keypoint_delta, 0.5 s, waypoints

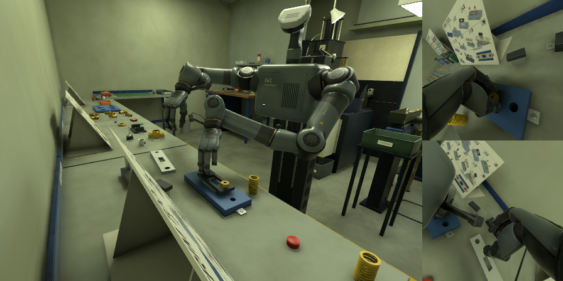R -128 195 777, 0 100 -1, -53 -1 -85, 32, tips 17 22 124, 26 71 125, 6 71 124, -13 40 67. L -13 310 648, 0 100 0, 12 0 99, 21, tips 17 -31 124, 25 -68 125, 6 -69 124, -13 -40 66. Base. Camera 1232, 1 31 95, 100 -2 0

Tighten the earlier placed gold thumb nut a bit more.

R500500500498500497502500504t500500500i500500500m500500500r500500500 L500500501497499480502499520t504465483i498523492m500521492r500500496 B500500500
